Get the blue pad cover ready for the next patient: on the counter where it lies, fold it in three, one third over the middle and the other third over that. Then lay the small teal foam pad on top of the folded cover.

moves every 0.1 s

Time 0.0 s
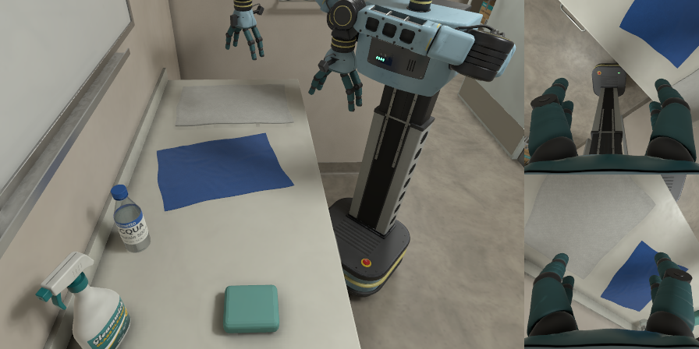C542 R482620548500600500573500432112t519434631i519566631m481566631r481434631e531561608 L549620467500600500427500568112t519566631i519434631m481434631r481566631e617576432

R502499500 L502500500
R501500501500499500500
R497501503499496502500
R489505507498490504500e497512507
R480509510496482506500e495521512
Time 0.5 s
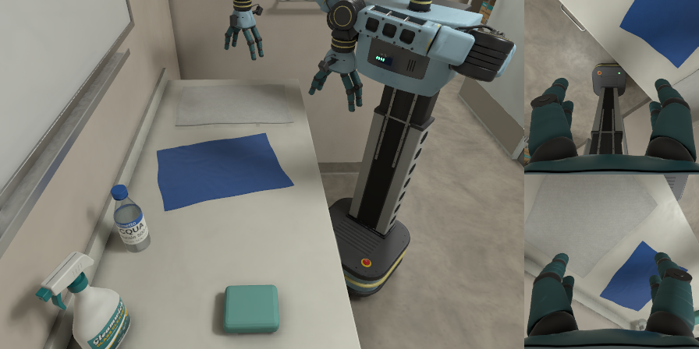C542 R481620549499600499576500435112t519434631i519566631m481566631r481434631e531562608 L549620467500600500427500568112t519566631i519434631m481434631r481566631e617576432

R470515513496473509500e492531515
R463522512496464513500e489540515
R458528508498455516500e485548513
R454533500502446519500e481553507
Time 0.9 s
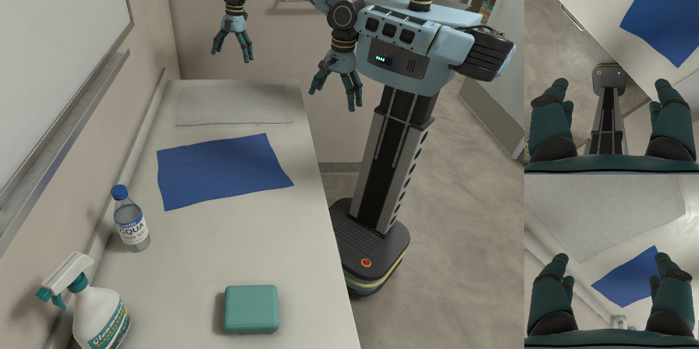C542 R471626552491599493591506460112t519434631i519566631m481566631r481434631e528573613 L549620467500600500427500568112t519566631i519434631m481434631r481566631e617576432

R453535487506439522500e476554498
R453534473511433526500e471555488
R454528458516429529500e469549479
R457519445522427532500
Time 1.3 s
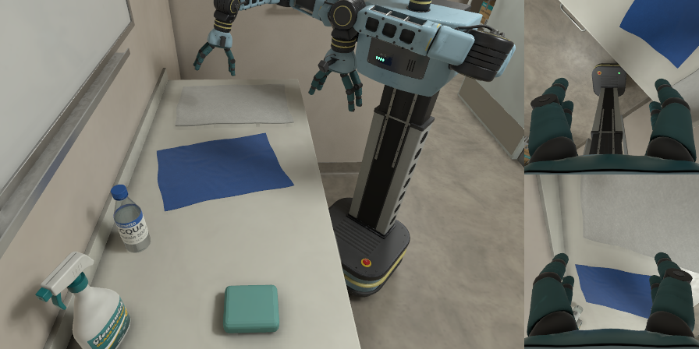C542 R453638546473595486588531536112t519434631i519566631m481566631r481434631e519591611 L549620467500600500427500568112t519566631i519434631m481434631r481566631e617576432

R461507436526428535500e468532463 L502499500e499501501
R466495431529432536500e471522459 Le499500501
R472483431530438536500e474512459
R478476436530446535500e478505461
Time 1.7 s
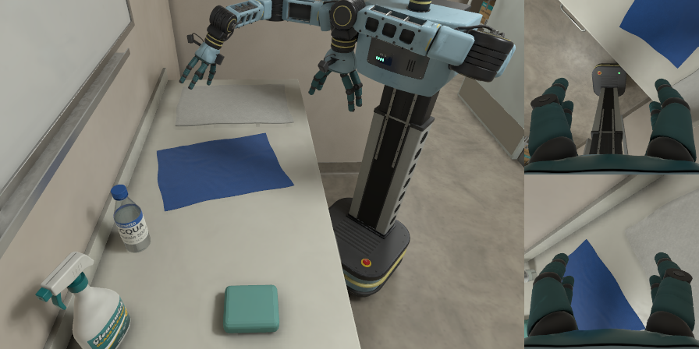C542 R440639525451585482521531593112t519434631i519566631m481566631r481434631e509600599 L549620467500600500427500568112t519566631i519434631m481434631r481566631e617576432

R484473445527456531500e482498466
R489475457522467526500
R494480471515478518500
R498488484508488511500
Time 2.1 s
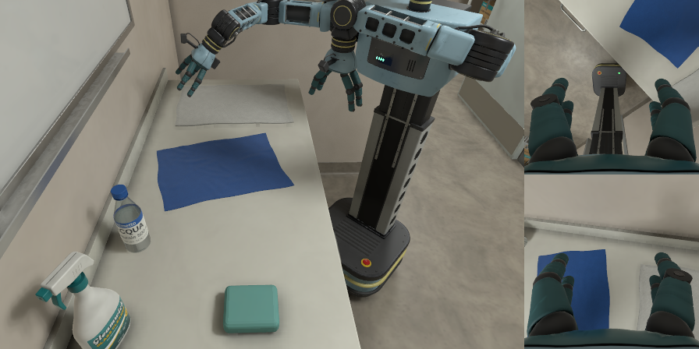C542 R435631509435573479474504596112t519434631i519566631m481566631r481434631e505599589 L549620467500600500427500568112t519566631i519434631m481434631r481566631e617576432

hold
hold
hold
hold
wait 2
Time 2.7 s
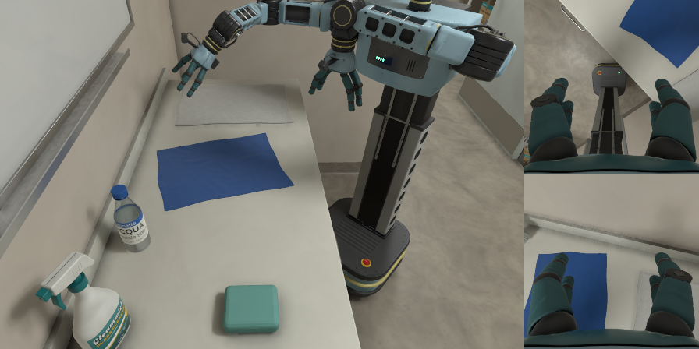C542 R434630508433571478470500595112t519434631i519566631m481566631r481434631e505599588 L549620467500600500427500568112t519566631i519434631m481434631r481566631e617576432

R503498500
hold
R503497500
hold
hold
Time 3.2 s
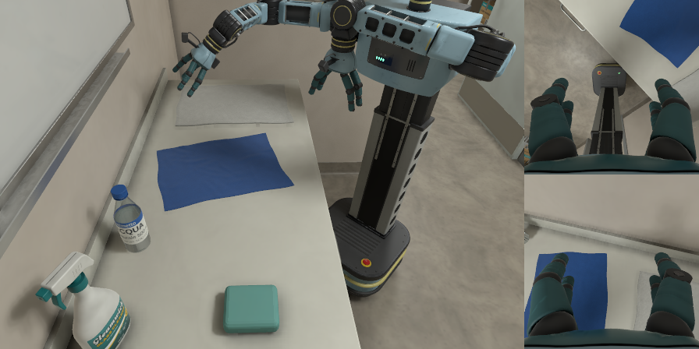C542 R435630508433571478470500595112t519434631i519566631m481566631r481434631e505599589 L549620467500600500427500568112t519566631i519434631m481434631r481566631e617576432

R502499500
hold
R501499499t500508500i500492500m500492500r500508500 L499500502499501502500t500492500i500509500m500508500r500491500
R498500496t500512500i500488500m500488500r500512500 L492502509498504506500t500488500i500512500m500512500r500488500
R494500492t500511500i500489500m500489500r500511500 L482505519495508511500t500489500i500512500m500512500r500488500
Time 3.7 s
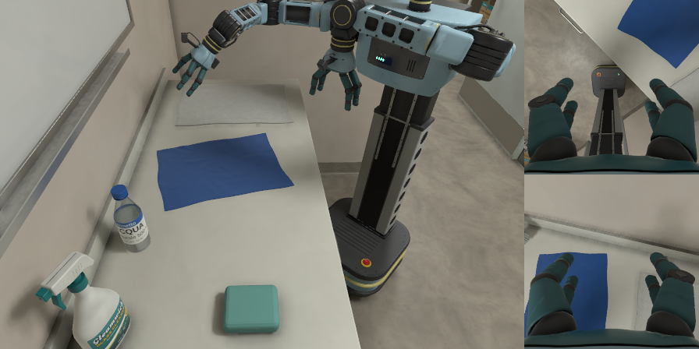C542 R434630507433571478470500595098t519443631i519558632m481557632r481443632e505599588 L547620468497600499428499570098t519557631i519443631m481442631r481557631e616576432

R488501488t500511500i500489500m500489500r500511500 L469508531492513518500t500489500i500511500m500511500r500489500
R484501485t500511500i500489500m500489500r500511500 L459510541489517524500t500489500i500511500m500511500r500489500
R481501482t500511500i500489500m500489500r500511500 L452511547488520528500t500489500i500511500m500511500r500489500
R480501481t500511500i500489500m500489500r500511500 L450512549487521530500t500489500i500511500m500511500r500489500
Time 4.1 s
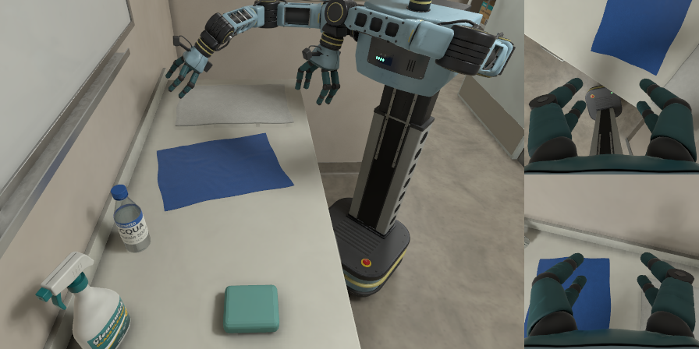C542 R428631502433571478470501595073t519456631i519545632m481545632r481455632e503600582 L533623480472595490443492582073t519544631i519455631m481455631r481545631e610575438

R481501480501500501500t500511500i500489500m500489500r500510500 L450512549487522531500t500489500i500511500m500511500r500489500
R481501480t500511500i500489500m500489500r500511500 L451512548487522531500t500489500i500511500m500511500r500489500
R481501480t500505500i500490500m500490500r500510500 L451512548487522530500t500498500i500503500m500503500r500497500
R481501480t500504500i500495500m500495500r500504500 L451512548488521530500t500491498i500514498m500514498r500486498
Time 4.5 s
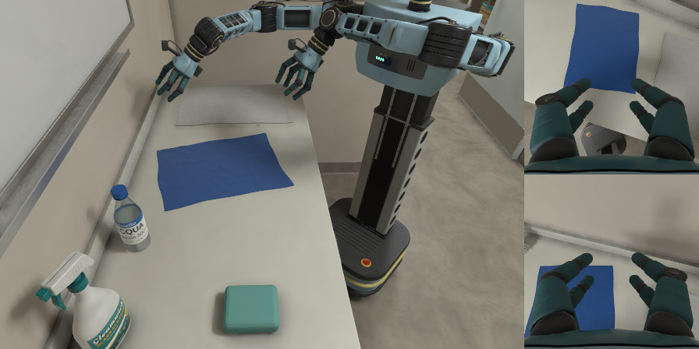C542 R422631496433571479470500595051t519467631i519535632m481535632r481465632e501600572 L518627493444582487464491593053t519534631i519465631m481464631r481535632e602576446

R481501481m500498499r500501499 L450513548488521531500t500498500i500504500m500505500r500496500
R482501482t500506499i500494499m500494499r500507499 L452513547488521530500t500491499i500513498m500513498r500487498
R485500484t500501500i500498500m500499500r500502500 L460510540490518525500t500501500i500498500m500499500r500502500
R489499488 L471507530492514519500t500502500
